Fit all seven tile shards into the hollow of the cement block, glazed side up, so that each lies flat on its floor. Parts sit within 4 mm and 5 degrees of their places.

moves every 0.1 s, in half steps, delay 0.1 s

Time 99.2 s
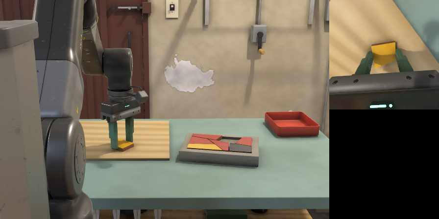C516 R470607523500600499437500422049e454481462

hold
R499488497
R502476497
R513466499501504498500
R527462498501512498500
R547466497500520500500
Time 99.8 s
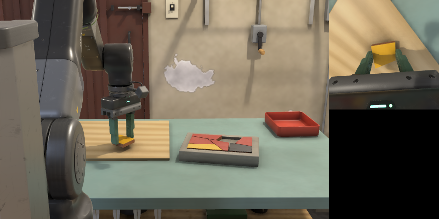C516 R472603523501600500436500423049e455479460

R562470497500528500500
R567480496500532500500
R564486496500532500500
R557490496500532500500
R550492496500534500500
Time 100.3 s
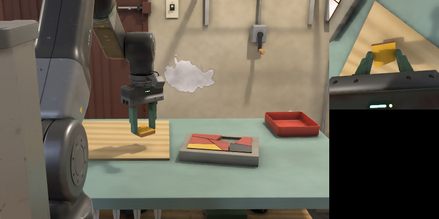C516 R487596523500600500418500442049e463478457

R544494498501534498500
R544496498501532498500
R544496498500532500500
R544496498500532500500
R543496499501532498500
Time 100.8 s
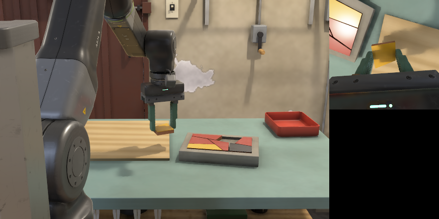C516 R500595522500600499404500471049e469479457

R542496498501532498500
R542496498500532500500
R542498498502532501500
R544498498502532501500
R548498495500534500500
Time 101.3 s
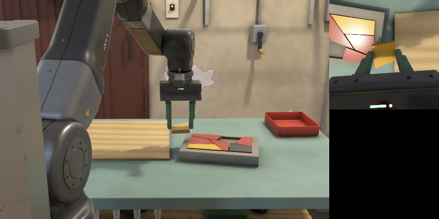C516 R512595522500600500400500501049e475481458

R551500495500534500500
R550502496501532498500
R552504498501532498500
R556504498500532500500
R562506497500532500500
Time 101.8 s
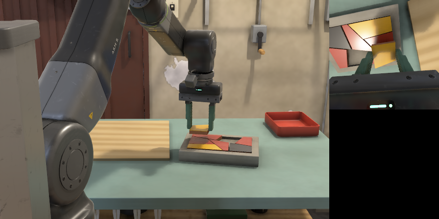C516 R526595522500600500405500532049e483484459

R563506498501530498500
R556506498501522498500
R549508498500514500500
R533510497
R516512498
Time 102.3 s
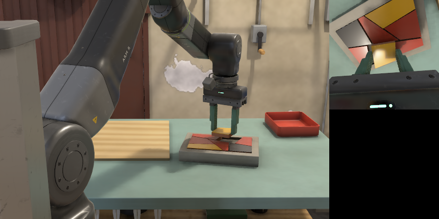C516 R542598522500600500416500554049e492490461

R504508498501500498500
R501504498
R501502498
hold
hold
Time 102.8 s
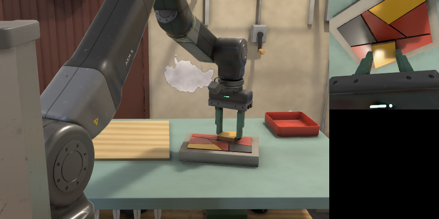C516 R545600522500600500416500554049e494492462

hold
hold
hold
R497496498
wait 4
R497500498500502500500
R497502498
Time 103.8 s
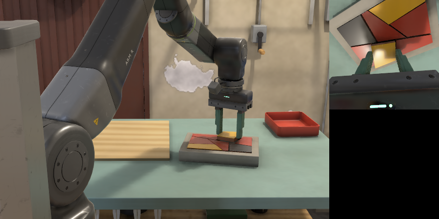C516 R545600522500600500416500554049e494492462

R497504498
R498504499
R498504499
R498502499
R498500499
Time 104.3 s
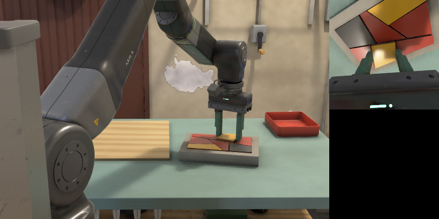C516 R545602522500600500416500555049e494493463

R498500499
hold
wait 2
R499498497500500500515
R499498497500500500507
hold
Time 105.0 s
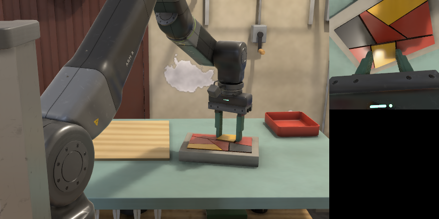C516 R545603522500600500416500555049e494493463

hold
hold
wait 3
R498486499500500500540
R498474499500500500540
R496460495500500500540
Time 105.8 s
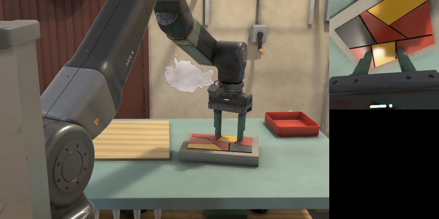C516 R545602522500600500416500555056e494493463

R492450490500500500540
R484440480500500500524
R477434469
R473430464
R472432463
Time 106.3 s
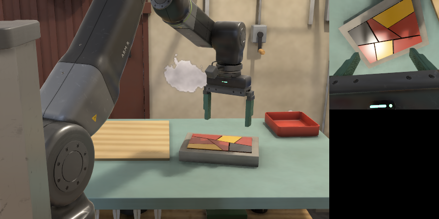C516 R542588518500600500416500555110e490484456

R475446465
R479460470
R483472475
R487480480
R491488487
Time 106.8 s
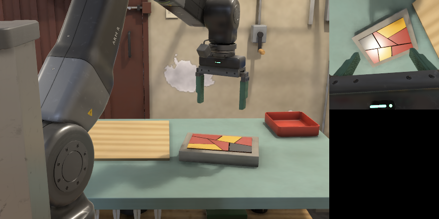C516 R536575510500600500416500555110e484474446

R496496495
hold
hold
hold
hold
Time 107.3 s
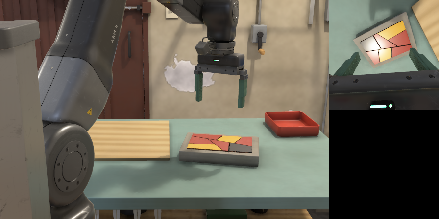C516 R536573508500600500416500555110e484473444

hold
hold
hold
hold
hold
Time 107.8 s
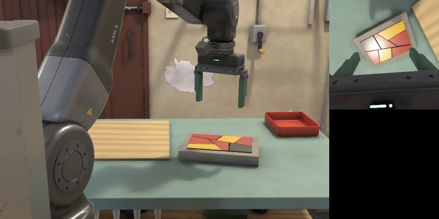C516 R536573508500600500416500555110e484473444

hold
hold
hold
hold
hold
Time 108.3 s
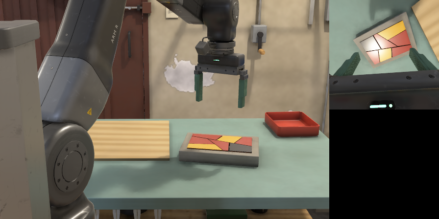C516 R536573508500600500416500555110e484473444

done
